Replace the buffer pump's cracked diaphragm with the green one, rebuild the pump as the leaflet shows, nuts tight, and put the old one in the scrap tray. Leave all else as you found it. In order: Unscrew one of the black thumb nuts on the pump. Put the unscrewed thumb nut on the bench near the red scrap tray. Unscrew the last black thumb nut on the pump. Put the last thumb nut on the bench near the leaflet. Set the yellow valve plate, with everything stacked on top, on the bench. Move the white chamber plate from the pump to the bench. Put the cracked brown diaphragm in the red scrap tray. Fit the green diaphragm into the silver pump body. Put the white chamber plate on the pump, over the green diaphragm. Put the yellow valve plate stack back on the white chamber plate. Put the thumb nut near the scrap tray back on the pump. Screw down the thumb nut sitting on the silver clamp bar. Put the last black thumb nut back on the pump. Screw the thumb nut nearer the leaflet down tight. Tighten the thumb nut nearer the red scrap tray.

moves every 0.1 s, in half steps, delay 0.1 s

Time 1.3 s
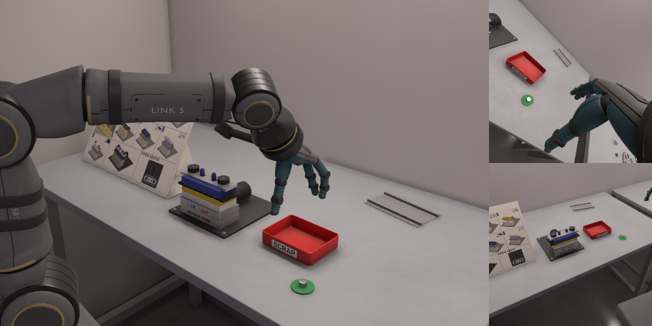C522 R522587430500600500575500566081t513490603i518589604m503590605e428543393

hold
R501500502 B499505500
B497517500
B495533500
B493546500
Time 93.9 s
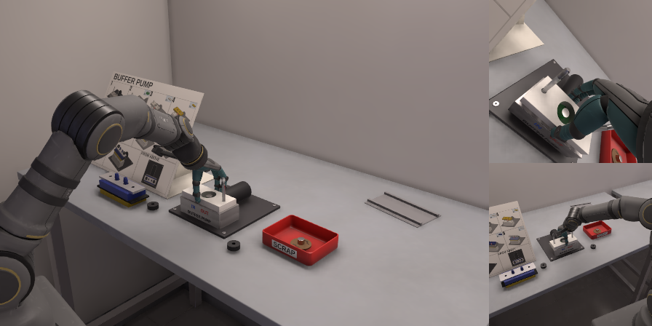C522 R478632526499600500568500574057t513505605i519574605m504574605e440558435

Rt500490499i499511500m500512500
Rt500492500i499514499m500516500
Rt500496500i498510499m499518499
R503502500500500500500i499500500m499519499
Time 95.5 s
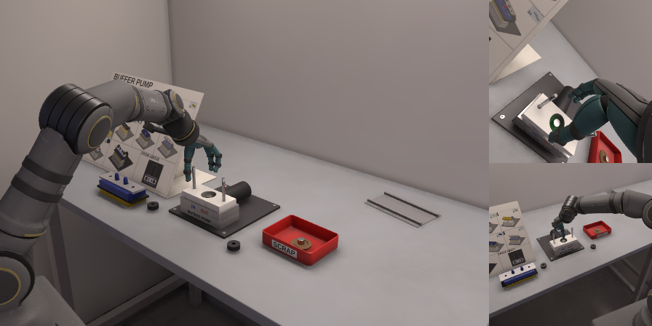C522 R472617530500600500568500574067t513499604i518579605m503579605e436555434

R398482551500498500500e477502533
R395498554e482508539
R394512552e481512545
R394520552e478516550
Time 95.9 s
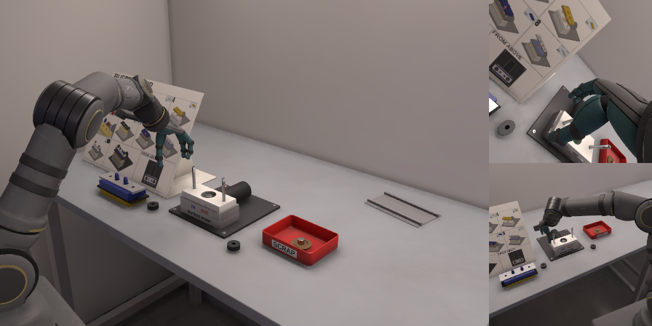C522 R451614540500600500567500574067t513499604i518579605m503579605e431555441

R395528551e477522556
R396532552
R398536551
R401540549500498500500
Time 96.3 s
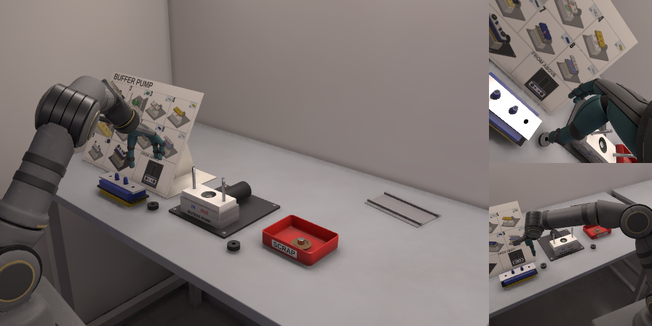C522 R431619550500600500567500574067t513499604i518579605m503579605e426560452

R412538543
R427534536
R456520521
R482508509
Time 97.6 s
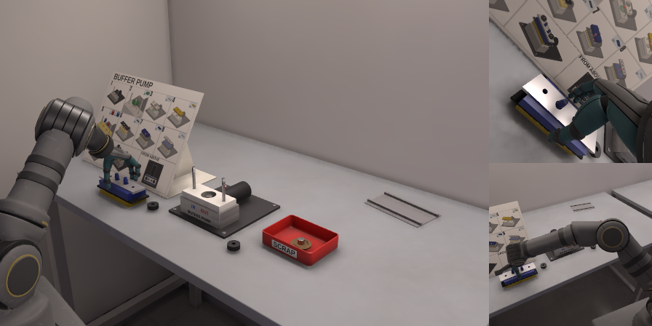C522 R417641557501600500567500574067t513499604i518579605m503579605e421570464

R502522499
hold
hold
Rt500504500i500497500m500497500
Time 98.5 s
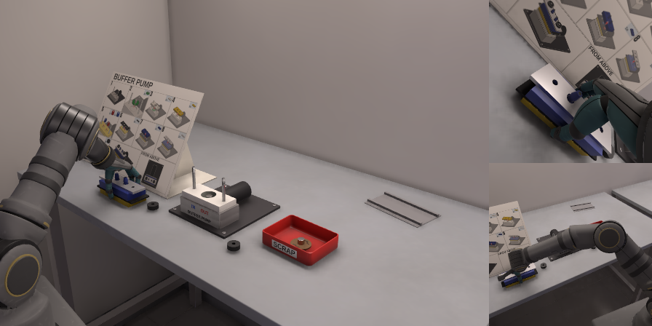C522 R417645557500600500567500574056t513504604i518573605m503573605e422571465

Rt500507500i500496500m500499500
Rt501521499i499489500m500495500
Rt502533495i499480498m500491499
Rt502535493i499478497m500489498
Rt503535492i500477496m501488498
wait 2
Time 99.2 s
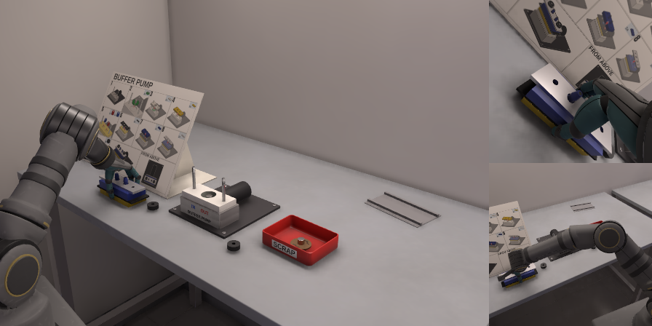C522 R417645557500600500567500574052t513507605i518571605m504572605e422571465

Rm500488498
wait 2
R504462499
R509424495
R520392490
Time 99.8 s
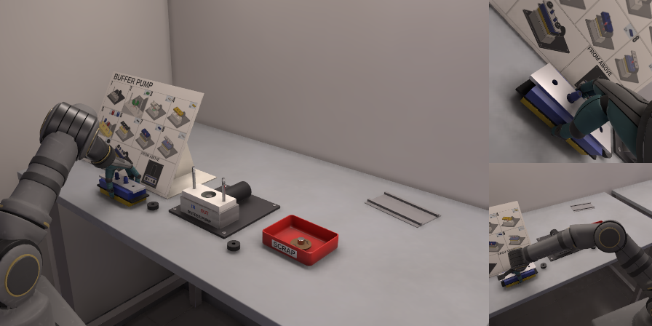C522 R417640557500600500567500574052t513507605i519571605m504572605e422569463

R531386481
R546392477
R558400470
R573414464
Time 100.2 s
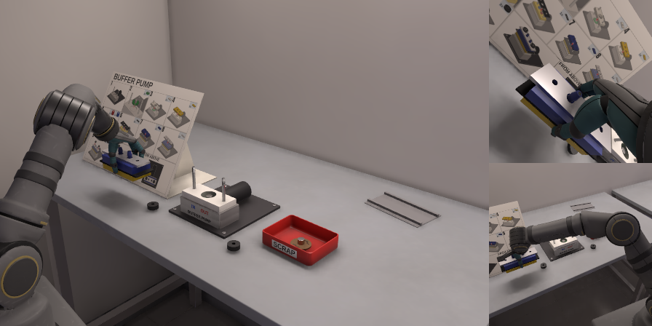C522 R424621554500600501567500574052t513507605i519571605m504572605e423561455

R583426456
R590442453e527474446
R596452451
R600464450
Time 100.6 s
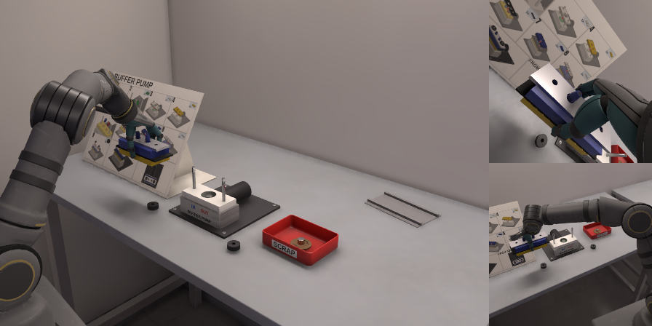C522 R440610546500600501567500574052t513507605i519571605m504572605e428556445

R602472449
R604482448500500500500
R604488448
R605498446
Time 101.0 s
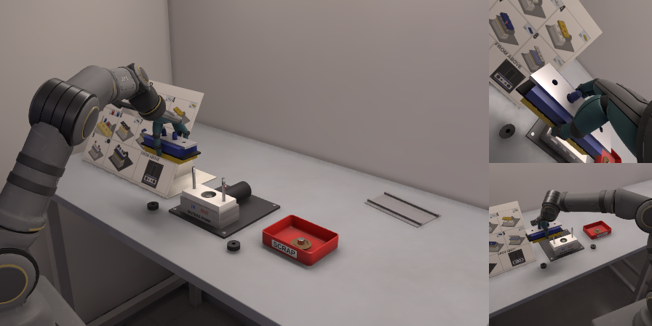C522 R459606536500600501567500574052t513507605i519571605m504572605e431553437

R601508447
R590520453e531506471
R573528461
R547522476
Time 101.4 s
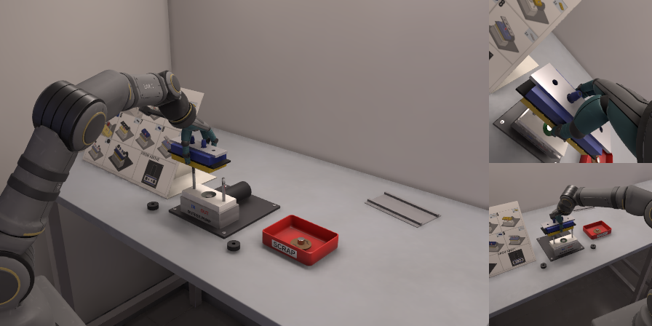C522 R475610528500600501567500574052t513507605i519571605m504572605e436554432

hold
hold
hold
hold
hold
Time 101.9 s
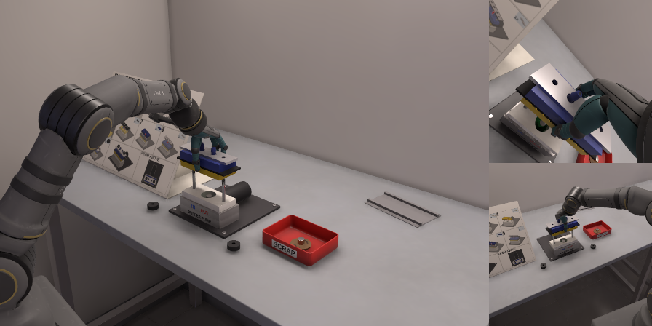C522 R478611527500600501567500574052t513507605i519571605m504572605e437554431

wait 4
R499498498
R499502498
R499506498
R500508500
R502510499
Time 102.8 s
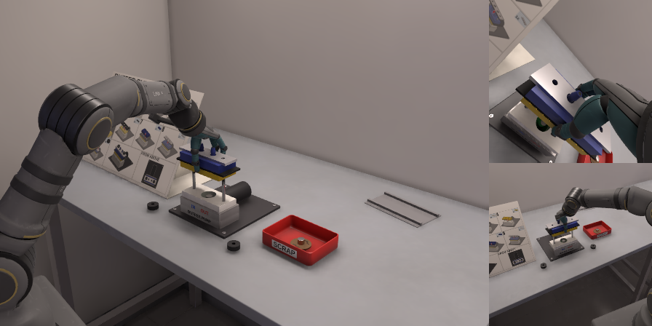C522 R478612527500600500567500574052t513507605i519571605m504572605e437554431

R502510499
R502510499
R500508500
R500508500
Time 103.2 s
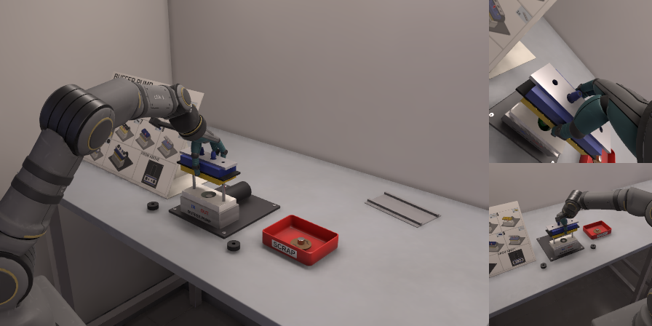C522 R478615527500600500567500574052t513507605i519571605m504572605e438554432

R500510497
R500510497
R500510497
R500508500
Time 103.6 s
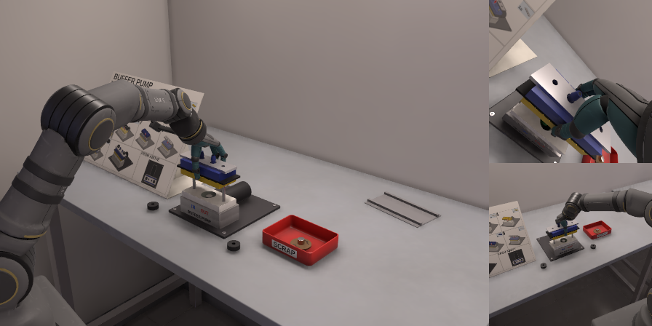C522 R478617527500600500567500574052t513507605i519571605m504572605e438555432

R500510500
R500510500
R500510497
R500508497t504534491i498477496
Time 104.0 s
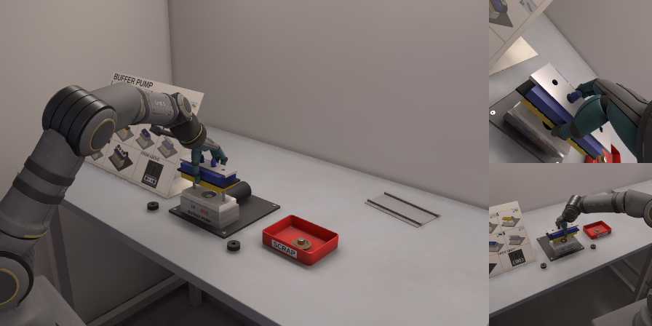C522 R478620527500600501567500574052t513507605i519571605m504572605e438555433

R502508499
R502508499
R502510499
R502510499
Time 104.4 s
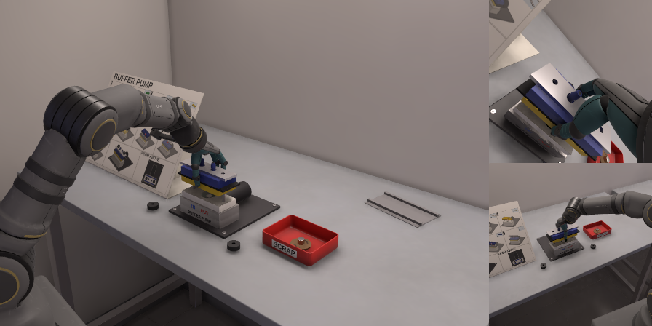C522 R478622527500600501567500574052t514507604i517571605m503572605e438555433

R500510500
R499510498
R500510497
R502510499
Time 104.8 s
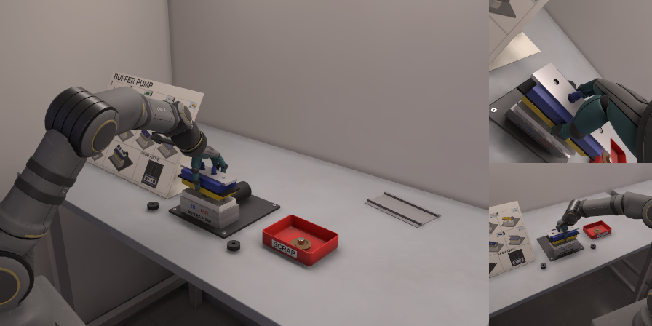C522 R478625527500600501567500574052t514508604i517572605m503572605e439556434

R500510500
R500510500
R500510497
R500510497t502534492
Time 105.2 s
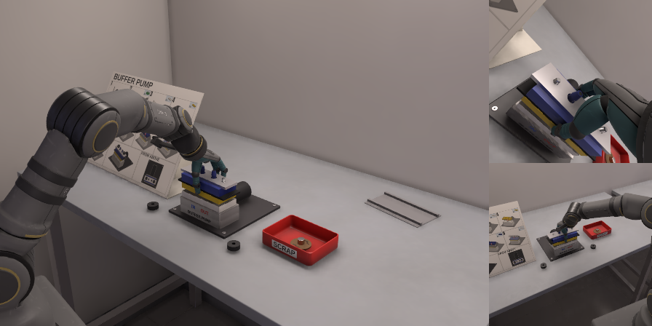C522 R478627527500600500567500574052t514507604i517571605m503572605e439556434

R502506499
hold
R502500499500502500500
hold
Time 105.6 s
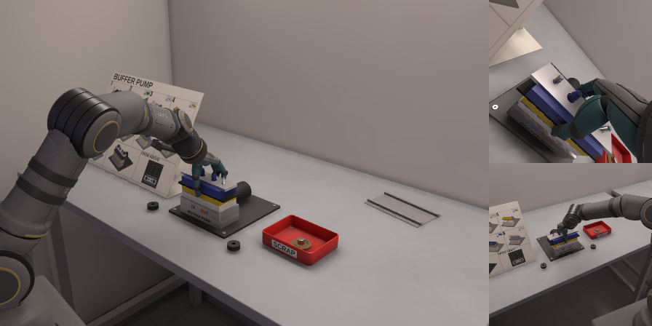C522 R478628527500600501567500574052t513507604i517571605m503572605e439556435

hold
hold
R502496499
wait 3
R502500499t501521497i500486499m500493499
Rt500504500i500498500m500499500
Rt500499500i500501500m500501500
Rt500499500i500502500m500502500
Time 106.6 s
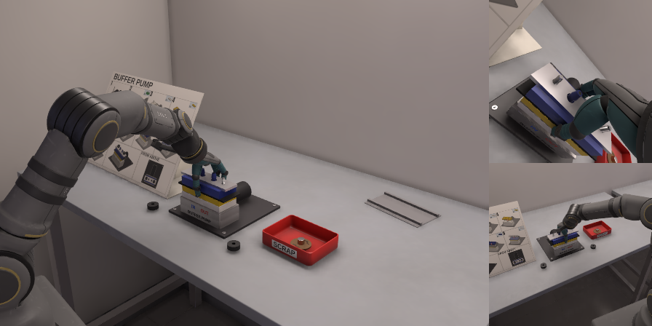C522 R478628527500600501567499574055t513506604i517573605m503573605e439556435

Rt500499500i500502500m500502500
Rt500498500i500502500m500503500
Rt500492499i500507500m500507500
Rt500492500i500507500
Rt500496500i500504500m500504500
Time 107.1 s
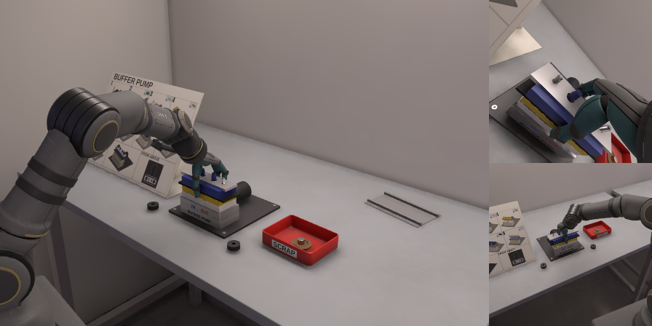C522 R478628527500600501568500574065t513501604i517578606m503578605e439556435

Ri500499500m500499500
R500486500t500497500i500503500m500503500
R500452500t500495500i500506500m500505500
R500420500
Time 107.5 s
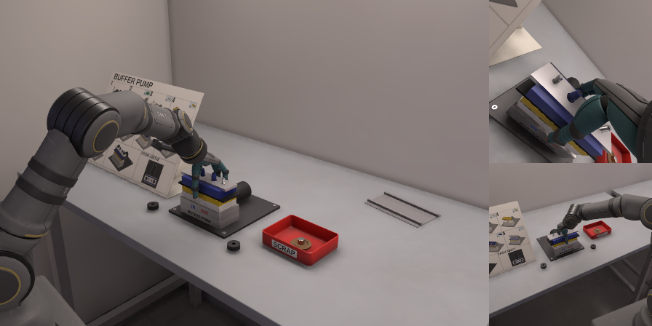C522 R478627527500600501568500574072t513496604i518582606m503581605e438556434

R500406497i500502500
R499418498
R502450499
hold
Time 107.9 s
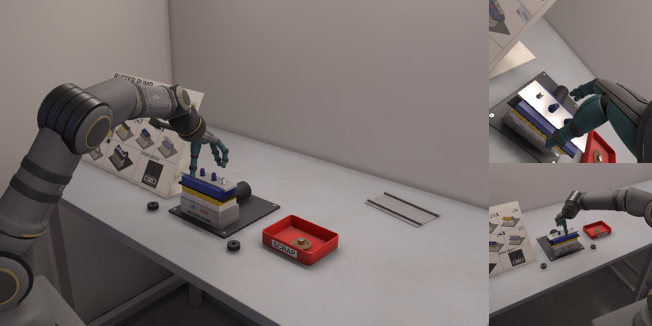C522 R478612527500600501568499574080t513493604i518586605m503585605e436554432

hold
R500500500
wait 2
Ri499501500m500490499
Rt500498500i498502499m500471491
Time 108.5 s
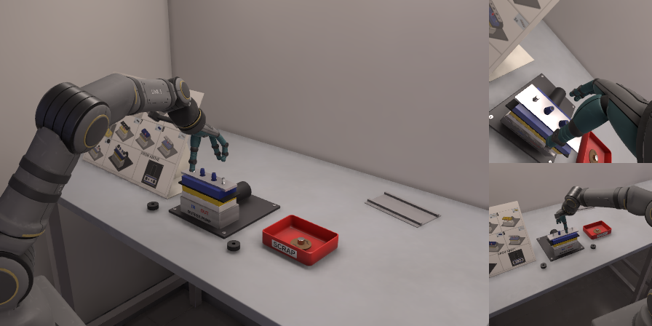C522 R478611527500600501568500574080t513493604i518585605m503585605e436554432

Rt500497499i496503498m501456473
Rm502462461
Rm502479467
Rm501494481
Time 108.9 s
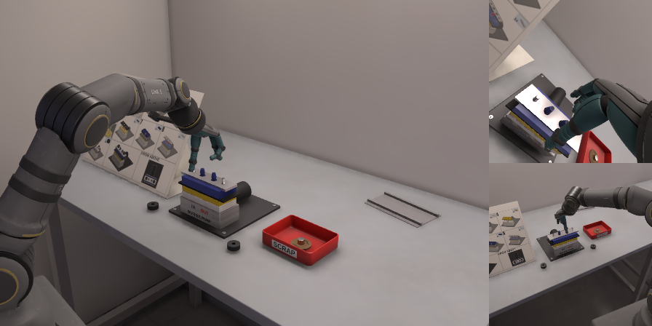C522 R478611527500600501568500574059t513490604i514585605m504539575e436554432

hold
Rm500500497
hold
hold
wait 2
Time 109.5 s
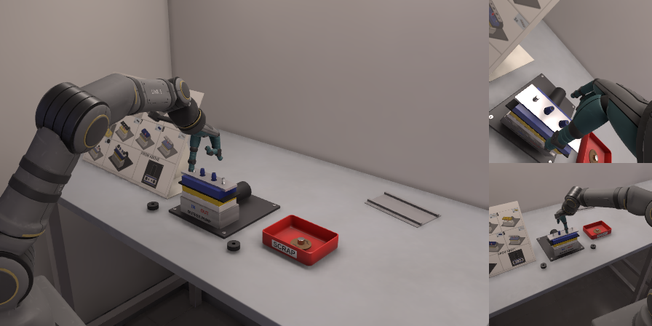C522 R478611527500600501568500574059t513490603i513585605m505537562e436554432

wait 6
R514490472t500503501i499499500
R527482444t500511501i499494500
R541486413t500516501i500489500
R545500402i500492499e482478438
R549520399t500512500
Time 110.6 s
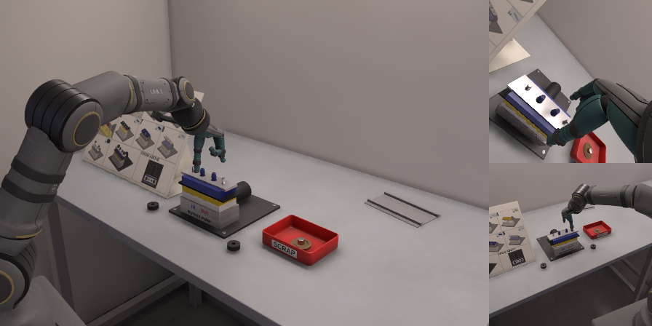C522 R483609516500600501568499574042t513502605i513576607m505537562e433550423

R547534403500498500500t500506500i500495499
R543554411t500506500
R537570421i500495500
R529588437498500501500t500503500i500497500
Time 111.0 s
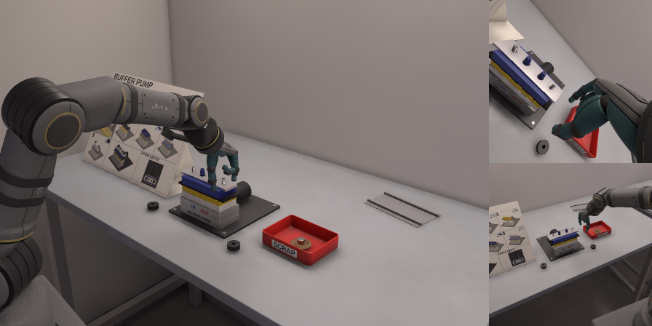C522 R491616499501600501567499574031t513510605i513570605m505537562e432548415

R522596453t501513499i501487499m500500498
R514596472t500502500i500496500m500499500
R508582484t500514498i501486498m500500499
R502552493t499494500i499505500m500500501
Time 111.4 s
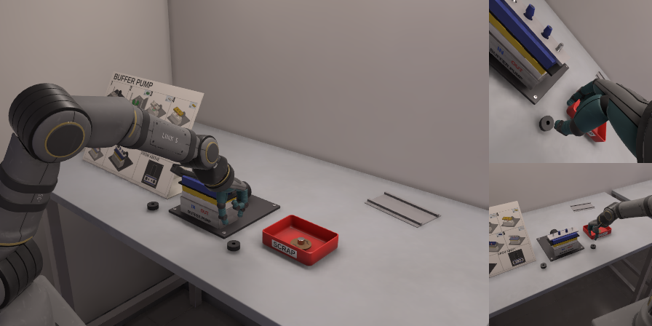C522 R494633491500600501567500574019t514517604i513562605m505536561e436551415

R500524497
hold
hold
hold
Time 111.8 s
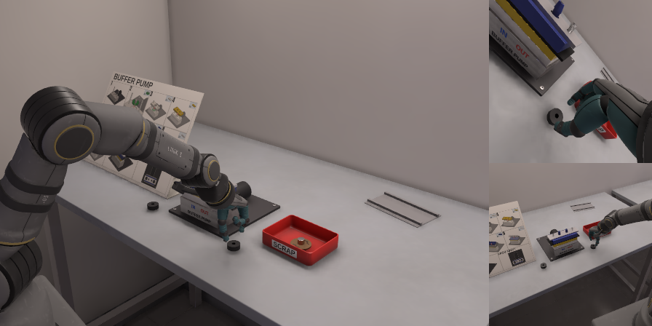C522 R494638490500600500567500574026t512513604i513566605m505537562e437551416

R500516500
R500532500
R499540498498500501500
R499534498
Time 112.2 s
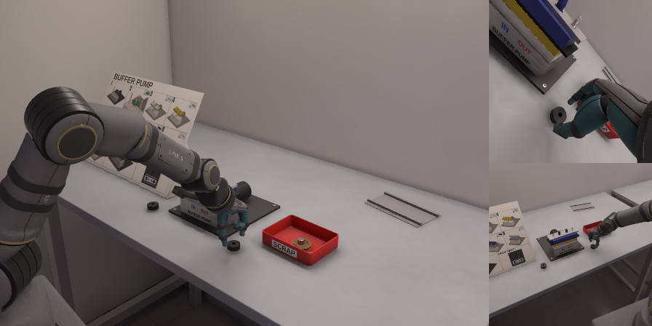C522 R494642490500600500567500574027t512512604i513566605m505537562e439552418

R499520498
hold
hold
R502500499t500503500i500497500
Rt500506500i500495500
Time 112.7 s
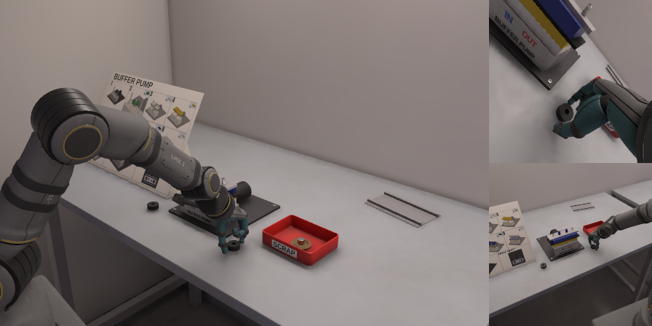C522 R494645490500600500567500574027t513512604i513566605m505537562e439553419

hold
Ri500496500
Rt500504500i500496500
Ri500496500
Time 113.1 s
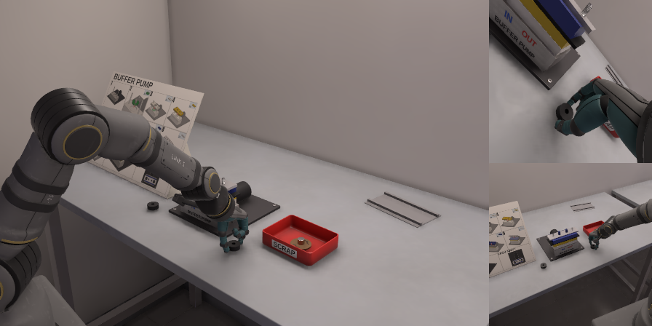C522 R494645490500600500567500574018t513518604i513561605m505537562e439553419

Rt500504500i500496500
Rt500504500i500496500
Rt500502500i500498500
Rt501509498i502490498m500500499
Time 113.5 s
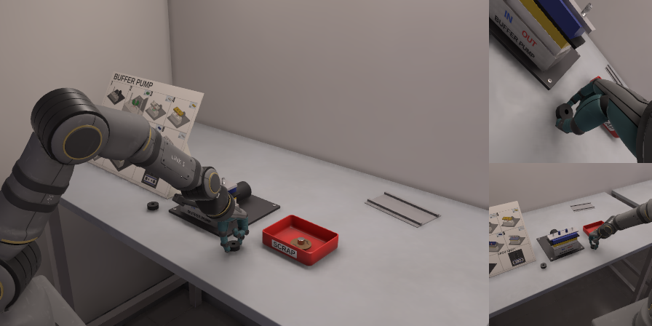C522 R494645490500600500567500574015t513520605i513558605m505537562e439553419

Rt501517495i502483495m500500497
Rt502519494i503481494
Rt502520494i503480493m500500497
Ri503480493m500500497
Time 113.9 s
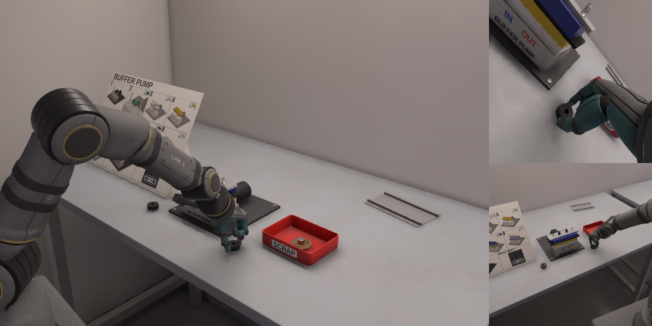C522 R494645490500600500567500574013t513522604i513557605m505537559e439553419

hold
Rm500500497
hold
hold
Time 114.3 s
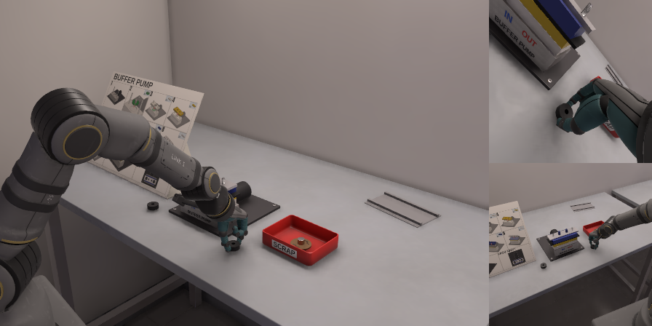C522 R494645490500600500567500574013t512522604i513556605m505537556e439553419

R501464504500490500500t503520494m500500498
R499428508500476500500
R499398518500458500500e524518426
R495388529500446500500m500501498e540534431
